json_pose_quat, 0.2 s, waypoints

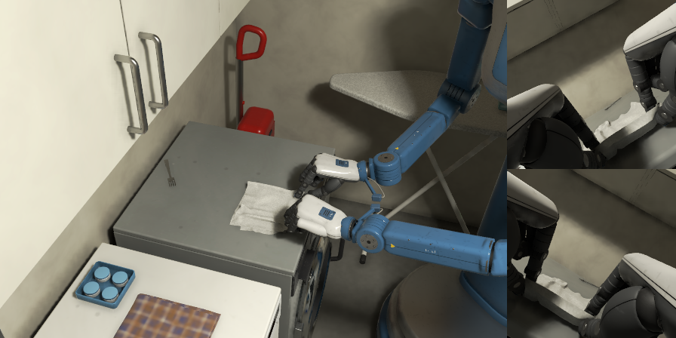R 585 -319 885, 55 -31 -77, 60 -50 63, 0, tips 21 54 178, 24 74 179, 9 64 89, -14 62 79, -31 60 72. L 676 -227 885, 30 -57 -76, -49 59 -64, 0, tips 21 -52 178, 23 -73 178, 9 -64 89, -14 -61 79, -31 -60 71. Camera 1300 740 2044, -35 -68 -64, -89 46 0
{"right": {"position": [0.585, -0.319, 0.885], "rotation": [0.276, 0.845, 0.415, 0.193], "gripper": 0.000, "thumb": [0.021, 0.054, 0.178], "index": [0.024, 0.074, 0.179], "middle": [0.009, 0.064, 0.089], "ring": [-0.014, 0.062, 0.079], "little": [-0.031, 0.060, 0.072]}, "left": {"position": [0.676, -0.227, 0.885], "rotation": [0.055, -0.297, 0.891, -0.339], "gripper": 0.000, "thumb": [0.021, -0.052, 0.178], "index": [0.023, -0.073, 0.178], "middle": [0.009, -0.064, 0.089], "ring": [-0.014, -0.061, 0.079], "little": [-0.031, -0.060, 0.071]}}

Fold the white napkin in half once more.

{"right": {"position": [0.580, -0.313, 0.885], "thumb": [0.022, 0.070, 0.173], "index": [0.026, 0.057, 0.172], "ring": [-0.015, 0.061, 0.079]}, "left": {"position": [0.671, -0.223, 0.886], "gripper": 0.001, "thumb": [0.022, -0.070, 0.173], "index": [0.026, -0.057, 0.173], "ring": [-0.014, -0.062, 0.079], "little": [-0.031, -0.059, 0.071]}}
